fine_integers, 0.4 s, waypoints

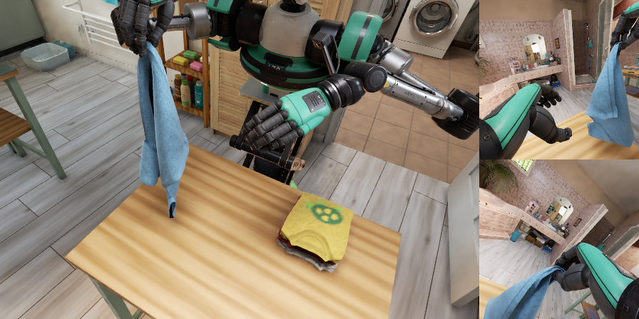R 520 -126 496, 47 -2 -88, 88 -12 47, 0, tips 17 45 122, 22 57 126, 4 55 124, -12 50 122, -28 53 109. L 490 107 382, 21 -61 -76, -91 16 -37, 60, tips 15 -10 125, 21 -84 125, 4 -84 125, -13 -85 122, -27 -87 109. Base. Camera 922 263 745, -65 -29 -70, -46 89 6
51955,-12639,49553,20685,18299,5011,0,1674,4466,12186,2223,5682,12590,400,5508,12438,-1220,5031,12186,-2801,5251,10924,48956,10669,38189,16508,-22202,9635,5972,1524,-959,12455,2118,-8448,12548,380,-8416,12522,-1267,-8522,12188,-2711,-8738,10945,0,0,0

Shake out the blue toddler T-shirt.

52683,-11501,49527,23314,16346,3915,0,1761,6111,11408,2021,4126,11950,396,5008,12233,-1221,5078,12187,-2795,5296,10926,48925,10634,38212,16503,-22204,9631,6003,1538,-925,12456,2115,-8469,12548,377,-8372,12519,-1270,-8502,12187,-2702,-8781,10930,-14,-26,-6
